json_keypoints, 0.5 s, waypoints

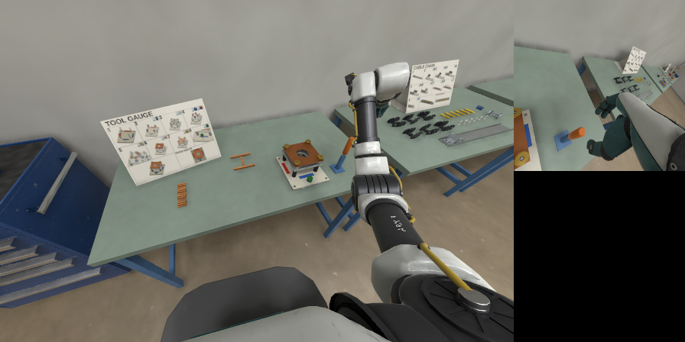R 561 -541 1123, 1 0 -100, 67 -74 0, 50, tips 14 15 124, 24 79 125, 7 80 125, -10 40 64, -21 39 59. Base. Head -12 48. Camera 74 -22 1502, 65 -14 -75, -21 -98 0
{"arm": {"points": [560.4, -541.1, 1242.8, 538.0, -515.0, 1122.7, 584.8, -566.4, 1122.9], "thumb": [14.5, 14.6, 123.9], "index": [23.8, 78.7, 125.0], "middle": [6.6, 79.6, 124.8], "ring": [-9.9, 39.9, 63.7], "little": [-21.5, 39.0, 58.9]}, "base": [0.0, 0.0, 0.000], "head": [-0.210, 0.838]}

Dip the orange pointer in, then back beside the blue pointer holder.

{"arm": {"points": [561.5, -541.3, 1246.0, 538.5, -515.2, 1126.0, 585.3, -566.6, 1126.0], "thumb": [14.5, 14.2, 123.9], "index": [23.7, 79.0, 124.8], "middle": [6.6, 79.6, 124.7], "ring": [-9.9, 39.9, 65.7], "little": [-21.1, 39.1, 58.6]}}
